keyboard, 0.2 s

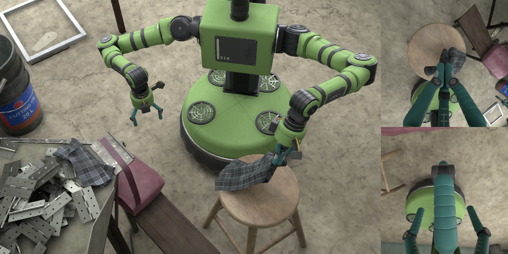R -265 1357 1040, 0 100 0, -97 0 23, 102. L 193 1199 724, -27 93 -25, -82 -36 -45, 4. Camera 1872, -6 81 58, 100 7 0

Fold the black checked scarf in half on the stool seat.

L> d29 f22 s16 i2 q1 l3 x3
